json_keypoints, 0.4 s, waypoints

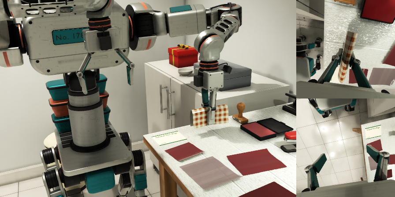R 497 16 974, -1 4 -100, 1 100 4, 131. L 515 364 805, 5 -1 -100, 100 -5 5, 22. Camera 1374 -175 1254, -88 32 -34, 36 93 -5
{"right": {"points": [498.8, 11.4, 1094.2, 496.7, -59.7, 971.6, 498.0, 91.1, 977.0]}, "left": {"points": [508.6, 365.3, 924.6, 535.4, 362.7, 805.8, 494.0, 364.6, 803.7]}}

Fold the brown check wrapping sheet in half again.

{"right": {"points": [523.5, -9.1, 1098.2, 508.6, -49.5, 967.3, 515.6, 82.6, 995.7]}, "left": {"points": [486.0, 358.0, 989.2, 531.0, 344.9, 877.8, 504.1, 351.9, 869.8]}}
